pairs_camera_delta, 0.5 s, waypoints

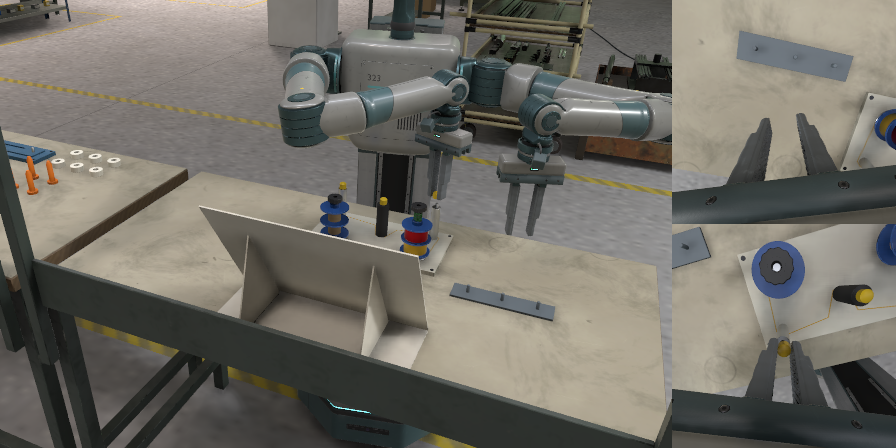R 245 -77 1485, -2 87 48, -69 -36 62, 17. L 402 10 1339, -2 88 48, -100 -4 3, 34. Base. Camera 787, 2 -87 -48

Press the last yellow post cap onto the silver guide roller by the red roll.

R: position x=+5 y=+6 z=+5 rotation rx=+0.0 ry=+0.2 rz=-0.3 grip=-7 | L: position x=-1 y=+0 z=+0 | base forward=+0 left=+0 turn_left=+0.0
